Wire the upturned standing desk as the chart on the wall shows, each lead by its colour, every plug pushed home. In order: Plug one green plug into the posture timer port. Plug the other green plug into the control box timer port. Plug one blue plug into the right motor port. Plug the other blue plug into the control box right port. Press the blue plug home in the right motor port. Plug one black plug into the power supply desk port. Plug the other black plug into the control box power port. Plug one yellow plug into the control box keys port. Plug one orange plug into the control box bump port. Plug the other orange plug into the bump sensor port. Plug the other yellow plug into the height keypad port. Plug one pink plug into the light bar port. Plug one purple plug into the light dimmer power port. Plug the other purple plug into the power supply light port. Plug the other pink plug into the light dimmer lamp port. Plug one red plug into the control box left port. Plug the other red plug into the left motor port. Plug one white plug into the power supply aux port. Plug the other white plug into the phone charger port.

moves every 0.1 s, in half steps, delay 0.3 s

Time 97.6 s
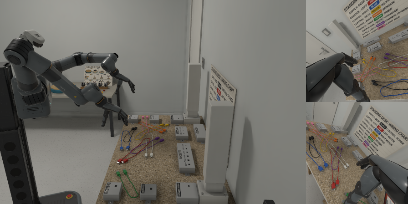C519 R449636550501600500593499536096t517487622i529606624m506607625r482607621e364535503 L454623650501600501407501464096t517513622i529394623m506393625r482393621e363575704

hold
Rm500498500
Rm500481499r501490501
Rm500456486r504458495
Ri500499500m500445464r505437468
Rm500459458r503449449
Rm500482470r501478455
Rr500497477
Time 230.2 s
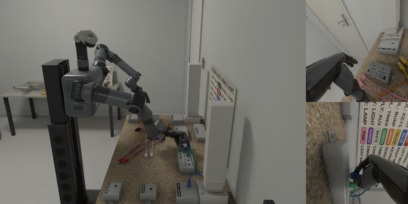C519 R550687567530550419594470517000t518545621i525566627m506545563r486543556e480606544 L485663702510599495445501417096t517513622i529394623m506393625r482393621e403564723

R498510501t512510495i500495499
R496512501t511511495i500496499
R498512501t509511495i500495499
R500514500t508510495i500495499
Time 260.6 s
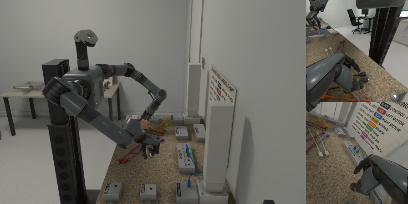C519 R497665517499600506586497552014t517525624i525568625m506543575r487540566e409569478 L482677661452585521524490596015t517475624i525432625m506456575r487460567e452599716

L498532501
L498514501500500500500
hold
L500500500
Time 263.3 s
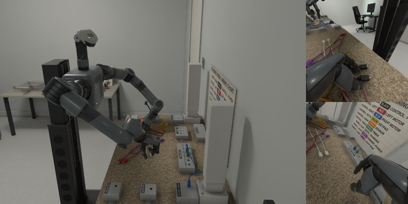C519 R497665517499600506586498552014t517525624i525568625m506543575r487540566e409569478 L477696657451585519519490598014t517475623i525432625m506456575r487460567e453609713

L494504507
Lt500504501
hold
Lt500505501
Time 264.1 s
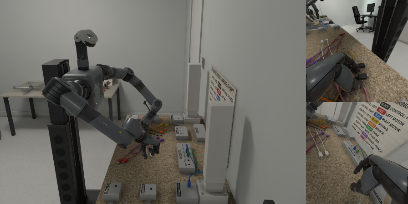C519 R497665517499600506586497552014t517525624i525568625m506543575r487540566e409569478 L475696660451585519519490598013t517473623i525432625m506456575r487460567e451608715

hold
Lt498505501
Lt498505501
L500504504
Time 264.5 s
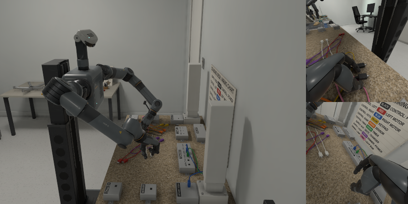C519 R497665517499600506586497552014t517525624i525568625m506543575r487540566e409569478 L475696660451585518519490598015t518475623i525432625m506456575r487460567e451608715

hold
Lt498505501
Lt497505501
L500502504499498498500
L500496504499490496500
L500492506498486494500t497505500
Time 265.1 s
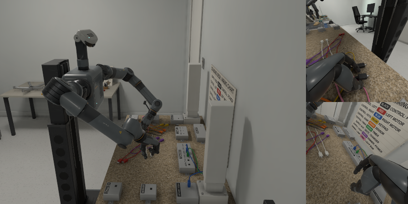C519 R497665517499600506586497552014t517525624i525568625m506543575r487540566e409569478 L475696660451585518519490598015t518475624i525432625m506456575r487460567e451608715

L496494506499490496500
L491496504t501498499
L492500501t502496499
L494504500
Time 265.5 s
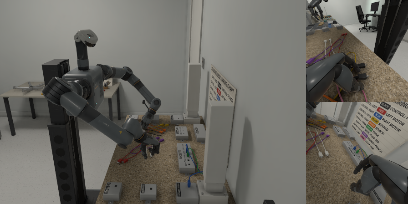C519 R497665517499600506586498552014t517525624i525568625m506543575r487540566e409569478 L475695660452586515512490599019t515480624i525432625m506456575r487460567e448607717

L496508501t501498500
L498510501
hold
hold
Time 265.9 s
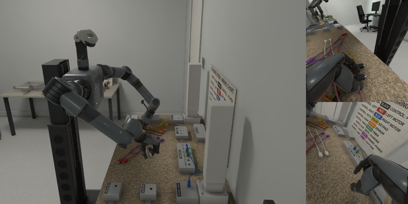C519 R497665517499600506585497552014t517525624i525568625m506543575r487540566e409569478 L473695661452587514511490599016t516477623i525432625m506456575r487460567e447606718

Li500501500
Lt500495500i499505500
hold
Lt500494500i499506500
Lt500494500i500506500
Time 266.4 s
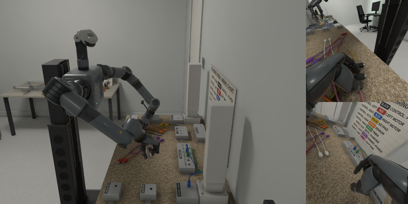C519 R497665517499600506586497552014t517525624i525568625m506543575r487540566e409569478 L473696661452587514512490599016t517476624i525432625m506456575r487460567e447606718

Lt500494500i500506500
Lt499493499i499506499
L498504501t499492499i499506499
Lt500492498i500505498
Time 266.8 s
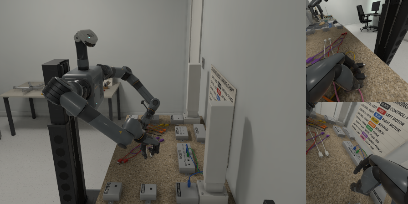C519 R497665517499600506586497552014t517525624i525568625m506543575r487540566e409569478 L473696661452587514511490599009t517473624i525439625m506456575r487460567e447606718

L498498501t500485495i499512495m500500497r500500498
L497492499498500501500t501478493i498518492r500500497
L499484498t502481494m500500497
L499478498t504488497i499512496m500500497r500500497
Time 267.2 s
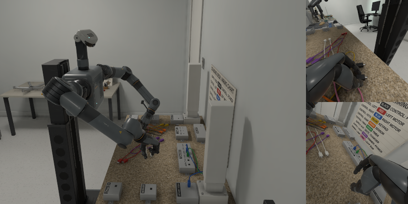C519 R497665517499600506586497552014t517525624i525568625m506543575r487540566e409569478 L473696661452587515511490599005t517471625i524443625m506456575r487460567e447606718

L500482500t505491498i499509497m500500497r500500497
Lm500500497r500500497
Li499510496m500500497r500500497
Lm500500497r500500497
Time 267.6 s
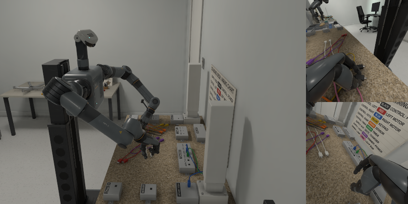C519 R497665517499600506586498552014t517525624i525568625m506543575r487540566e409569478 L473693661452587514512491599002t514468623i524443625m506456571r487460563e446605719

hold
L502492499m500500497r500499498
L502484499
L502472499
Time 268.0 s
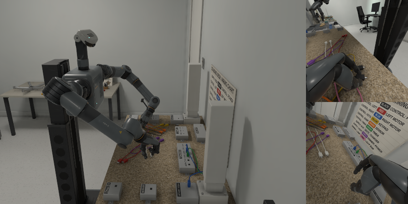C519 R497665517499600506586498552014t517525624i525568625m506543575r487540566e409569478 L473692661452587514512491599003t516469624i524443625m506456568r487460560e446604719

L504462499m500499499r500499499
L511454496
L517448494
L526444490499498496500
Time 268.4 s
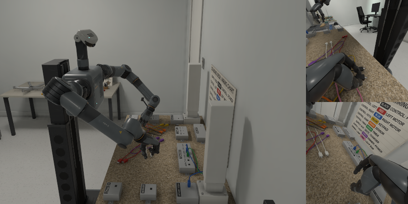C519 R497665517499600506586498552014t517525624i525568625m506543575r487540566e409569478 L473689660452587514511491599003t516469624i524443625m506456564r487459558e445602720

L534442487496498491500
L538446487493496488500
L543450483491494482500
L546458480489492476500
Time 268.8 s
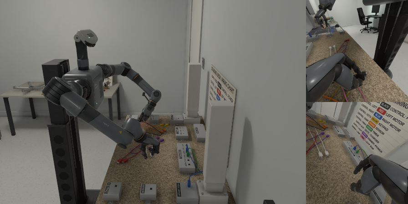C519 R497665517499600506586498552014t517525624i525568625m506543575r487540566e409569478 L477678659453587513511491599004t516469624i524443625m506455564r487458557e445598720

L550460481487490473500t504490497r500499500
L552468480487490471500
L553474482488490470500
L551480482488490470500t503489497i499511496
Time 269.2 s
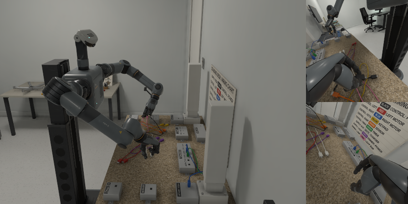C519 R497665517499600506586498552014t517525624i525568625m506543575r487540566e409569478 L485668656462592507507495600004t516469624i524443625m506455564r487458557e444594721

L549482481490490469500t502490497i499510496
L546488480490488469500t503488497i499512495
L545490478490488468500t502490497i499510496
L543492479492488467500t503488497i499511496
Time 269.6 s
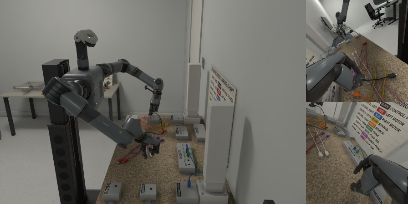C519 R497665517499600506586498552014t517525624i525568625m506543575r487540566e409569478 L498662650485599495499505600004t518469624i524443625m506455564r486457557e442592722

L542494482492488469500t503486496i499513495
L544498481492488469500t503484496i499515494
L543502479492488469500t503482495i498517493
L543504479494488468500t504480494i499519492
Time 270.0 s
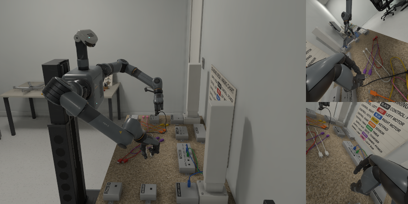C519 R497665517499600506586498552014t517525624i525568625m506543575r487540566e409569478 L508660645509599488492513599004t517470624i524443625m506455564r486457557e440593723

L545506478494488468500t504480493i498520491
L547508478496488467500
L550510479496488467500
L550514479496488467500
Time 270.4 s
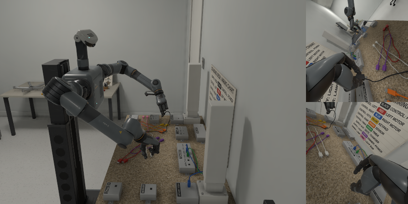C519 R497665517499600506586498552014t517525624i525568625m506543575r487540566e409569478 L517660641530594485488520597003t517469624i524443625m506455564r486457557e440596723

L549518477498486467500
L550524474499486468500
L552528474499488468500
L552534474499490470500
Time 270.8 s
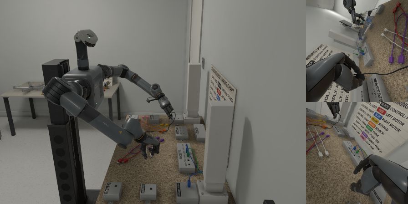C519 R497665517499600506586498552014t517525624i525568625m506543575r487540566e409569478 L530663636555583485484527595003t517468623i524443625m506455564r486457557e441604721

L551536476501490476500
L543542479500492483500
L536546482500496489500
L523546487500498496500
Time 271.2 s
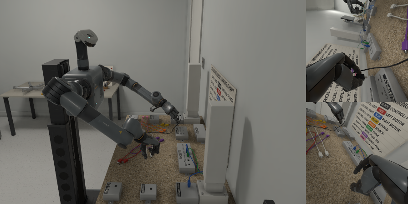C519 R497665517499600506586498552014t517525624i525568625m506543575r487540566e409569478 L542669630573568490483532593003t516468623i524443625m506455564r486457557e443621715

L513540491
L507532495t502482494i498518492
L504522499t501488497i499512496r500500499
L500512500t502490498i499509497
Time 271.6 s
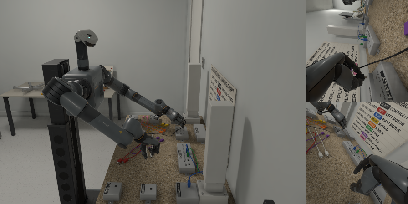C519 R497665517499600506586498552014t517525624i525568625m506543575r487540566e409569478 L551678626579562493482533592003t516468623i524443625m506455564r486457557e443637704

hold
L500500500i499510496
hold
hold
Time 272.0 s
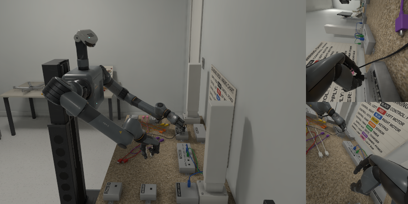C519 R497665517499600506586498552014t517525624i525568625m506543575r487540566e409569478 L551683626579562493482533592003t514468623i524443625m506455564r486457556e441643699

L500502500497500499500
L500504500492500497500
L498506501490500495500
L496506501488498496500
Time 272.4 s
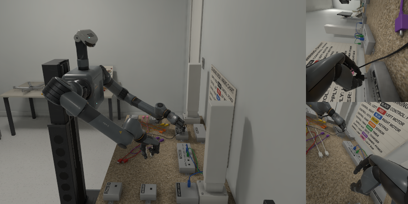C519 R497665517499600506586498552014t517525624i525568625m506543575r487540566e409569478 L551683626579562493482533592003t515469624i524443625m506455564r486457556e441643699

L496506501490498495500
L499506503492498497500
L499504503495500498500
L500500500497500499500
